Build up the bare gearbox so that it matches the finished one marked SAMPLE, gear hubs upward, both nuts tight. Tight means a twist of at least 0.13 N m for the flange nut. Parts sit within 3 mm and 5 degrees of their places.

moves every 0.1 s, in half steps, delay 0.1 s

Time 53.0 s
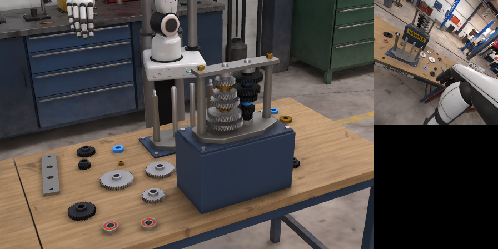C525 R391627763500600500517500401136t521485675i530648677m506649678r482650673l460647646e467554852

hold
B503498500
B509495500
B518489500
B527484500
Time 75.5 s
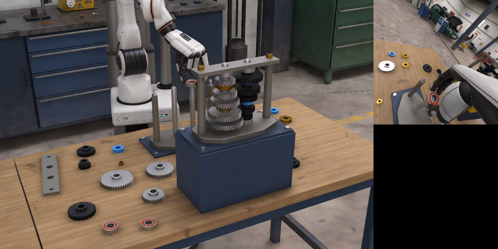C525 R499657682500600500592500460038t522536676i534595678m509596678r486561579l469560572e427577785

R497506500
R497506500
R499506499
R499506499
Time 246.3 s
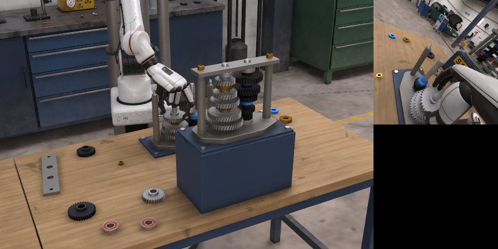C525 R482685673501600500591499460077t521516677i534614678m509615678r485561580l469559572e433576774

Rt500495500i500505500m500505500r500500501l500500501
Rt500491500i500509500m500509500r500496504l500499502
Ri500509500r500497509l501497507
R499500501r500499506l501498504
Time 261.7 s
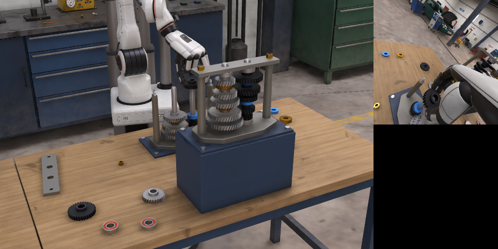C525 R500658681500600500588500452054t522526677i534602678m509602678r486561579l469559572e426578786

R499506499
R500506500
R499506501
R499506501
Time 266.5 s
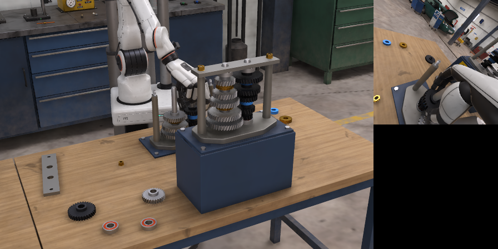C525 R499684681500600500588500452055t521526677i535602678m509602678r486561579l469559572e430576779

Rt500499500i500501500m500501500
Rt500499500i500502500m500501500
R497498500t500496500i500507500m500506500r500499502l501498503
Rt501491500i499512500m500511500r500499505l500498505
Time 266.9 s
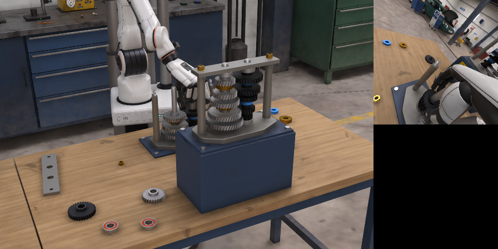C525 R499684681500600500588500452059t521524677i535604678m509604678r486561579l469559572e429576779

Ri499511500m500511500r500496507l501496506
Rt501496500r500498508l501498507
Rt500499500r500500505l501500505
Rr500500506l500501504
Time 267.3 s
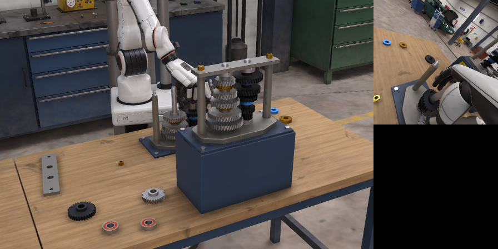C525 R499684681500600500588500452078t521516677i534616678m509616678r486557589l470555580e430576779

Rr500500503l500500503
Rr500500503
Rr500500501
R500496500
R500484500
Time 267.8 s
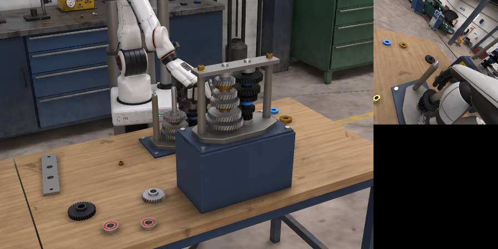C525 R499684681500600500588500452079t521516677i534616678m509616678r486558593l470555584e429576779

R500470500
R499456501
R497444500r500500501
R497432500
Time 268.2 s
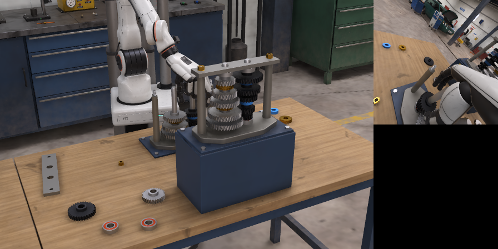C525 R500677681501600500588499452079t521516677i534616678m509616678r486557593l470555584e428577781

R499424499501500501500
R500422500
R500422500
R499426501
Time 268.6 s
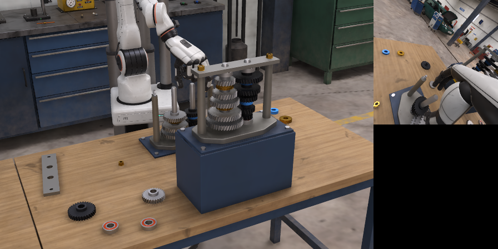C525 R499660681500600500588500452079t521516677i534616678m509616678r486557594l470555584e426577785

R499436501
R499464499
hold
hold
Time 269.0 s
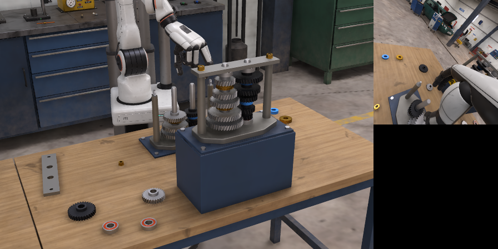C525 R499649681500600500588500452079t521516677i534616678m509616678r486557594l470555584e426578787

hold
R489496477500502500500t500497500i500503500m500504500
R479492452500504500500t500494500i500506500m500507500
R470490434500506500500
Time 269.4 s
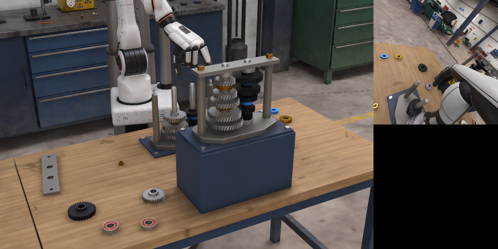C525 R498649678500600500587500451082t521515677i534618678m509619678r486557594l470555584e426578786

R466488424500508500500i500503500
R464490420500508500500
R462492419500510500500
R461494417497512500500
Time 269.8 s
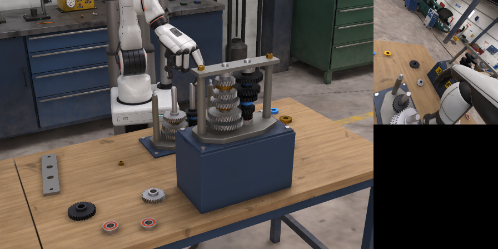C525 R491647661500600501584500446091t521510677i534622678m509623678r486557594l470555584e432576775

R462498416497512500500
R464502417497512500500
R464504417499512501500
R464504417499514501500
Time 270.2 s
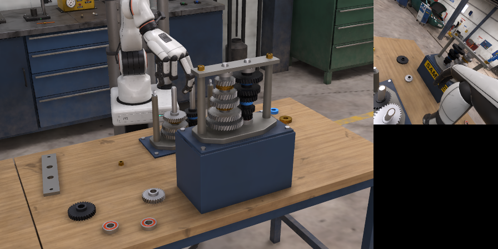C525 R483647643501600501579500439091t521510677i534622678m509623678r486557594l470555584e435576762

R464508417497514500500
R464508420497514500500
R462506419497514500500
R462506419497512500500
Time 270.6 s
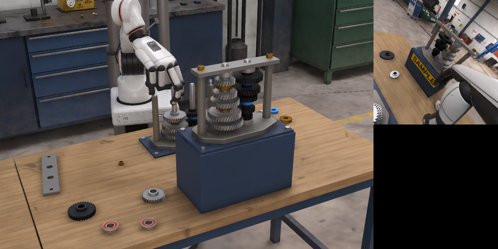C525 R475649624500600502573501431091t521510677i534622678m509623678r486557594l470555584e436578747

R462506419496512502500
R465508419496514502500
R470512420497512500500
R474524421497512500500
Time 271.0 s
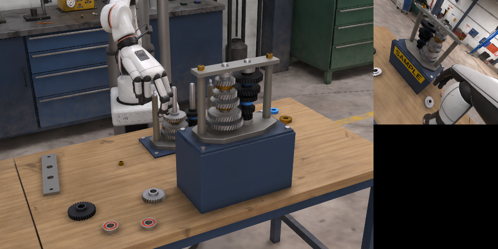C525 R467651606500600502566501425091t521510677i534622678m509623678r486557594l470555584e436583732

R481536422496512499500
R493548430496510499500
R502558438497508500500
R511570448496508502500
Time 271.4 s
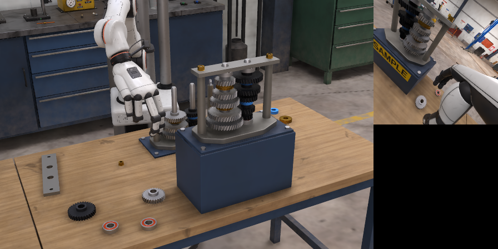C525 R463660589501600502560501420091t521510677i534622678m509623678r486557594l470555584e436592717

R517576459
R518580471496504499500
R516584476
R512588484497500500500
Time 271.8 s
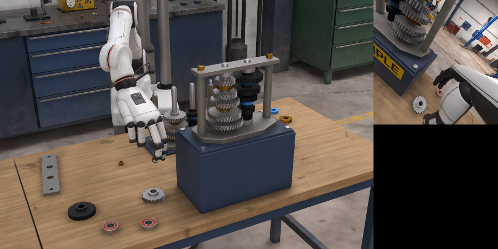C525 R466677580500600501557501418091t521510677i534622678m509623678r486557594l470555584e437600708

R509586490
R505582497
R503576500
R501562501
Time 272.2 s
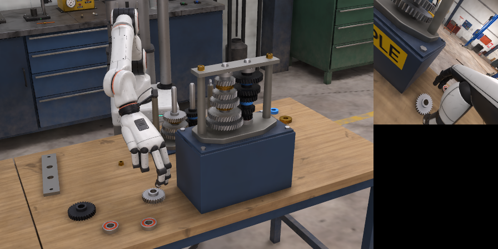C525 R467696578500600501557501418091t521510677i534622678m509623678r486557594l470555584e438605702

R503552503
R502538504
R500528503
R499512501
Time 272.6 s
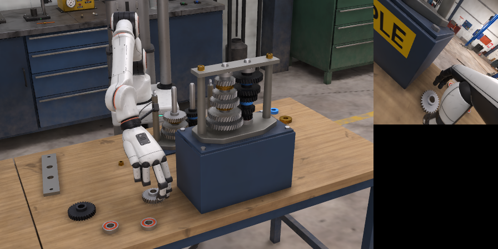C525 R467707578500600501557500418091t521510677i534622678m509623678r486557594l470555584e438608700

hold
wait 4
R500498503
hold
hold
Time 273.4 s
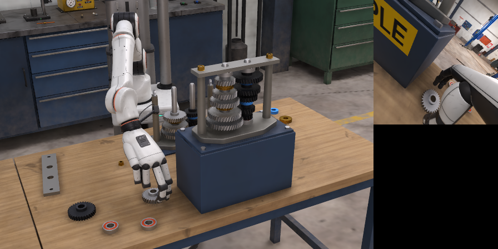C525 R467708578500600500557500418091t521510677i534622678m509623678r486557594l470555584e438609700

hold
R499500501
R499504501
R499510501499500499500
R499512501
R499510501
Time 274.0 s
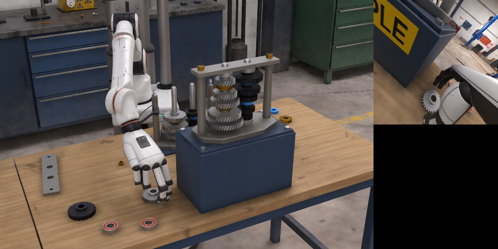C525 R467709578500600500557500418091t521510677i534622678m509623678r486557594l470555584e438609699

R499506501
R499504501
R499502501
R500502500
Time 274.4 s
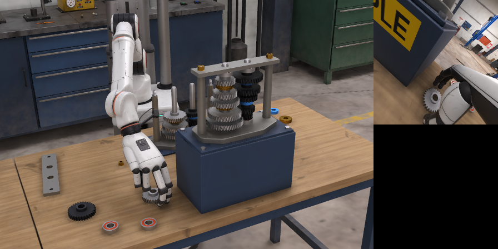C525 R467712578501600500557499418091t521510677i534622678m509623678r486557594l470555584e438609699

R499502501
R500502503
R500502503
hold
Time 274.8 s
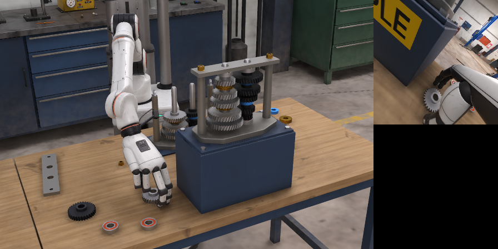C525 R467712578501600499557499418091t521510677i534622678m509623678r486557594l470555584e438610699

R499502501
hold
R499504501
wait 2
Rt500507500i500495500m500494500
R500502503t500512500i500489500m500489500
Rt500513500i500488500m500488500
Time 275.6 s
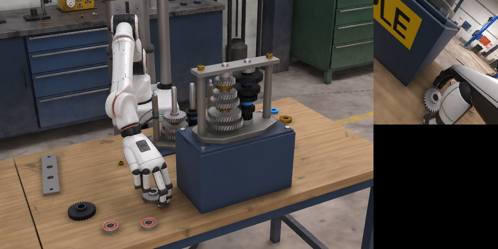C525 R467712578501600499557499418087t521512677i534619678m509620678r486557594l470555584e438610699

Rt500512500i500488500m500488500
R499500501t500510500i500489500m500488500
Rt500510500i500495500m500495500
Rt500504499r500500499
